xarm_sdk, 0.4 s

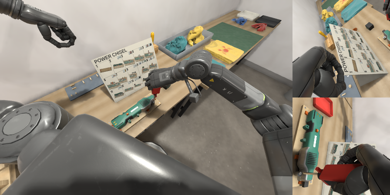R 356 124 227, 38 25 -89, -57 82 -1, 36, tips 16 21 124, 21 72 126, 4 72 125, -12 72 122, -27 67 109. L 267 488 383, 0 0 -100, -91 42 0, 0, tips 16 -43 106, 20 -49 107, 7 -43 68, -10 -41 61, -21 -40 55. Base. Head 26 57. Camera 53 34 615, 49 23 -84, 43 -90 0
right.set_servo_cartesian([356.1, 123.8, 227.5, -179.5, 27.1, -145.0])
right.set_gripper_position(315)
right.move_thumb(15.6, 21.2, 124.3)
right.move_index(21.5, 71.7, 125.6)
right.move_middle(3.9, 71.9, 125.2)
right.move_ring(-12.4, 71.9, 121.9)
right.move_little(-27.4, 66.7, 108.7)
left.set_servo_cartesian([267.4, 488.1, 382.6, -179.8, -0.1, -115.0])
left.set_gripper_position(0)
left.move_thumb(16.5, -42.6, 106.2)
left.move_index(19.7, -49.4, 107.3)
left.move_middle(6.7, -43.3, 68.4)
left.move_ring(-9.6, -40.9, 60.9)
left.move_little(-20.7, -40.1, 55.1)
base.move(0.0, 0.0, 0.0)
head.move(25.8, 57.3)

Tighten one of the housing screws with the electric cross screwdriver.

right.set_servo_cartesian([356.7, 124.1, 221.8, -179.5, 27.2, -145.0])
right.set_gripper_position(188)
right.move_thumb(15.9, 58.1, 110.3)
right.move_index(20.1, 50.7, 119.6)
right.move_middle(4.3, 60.0, 121.3)
right.move_ring(-12.5, 67.0, 120.7)
right.move_little(-26.3, 66.1, 109.2)
left.set_servo_cartesian([267.4, 488.0, 382.7, -179.8, -0.1, -115.0])
left.set_gripper_position(3)
left.move_thumb(18.8, -49.0, 102.1)
left.move_index(20.5, -44.1, 104.1)
left.move_middle(6.6, -43.3, 68.4)
left.move_ring(-9.7, -40.8, 61.0)
left.move_little(-20.6, -40.1, 55.1)
base.move(-0.1, 0.2, 0.0)
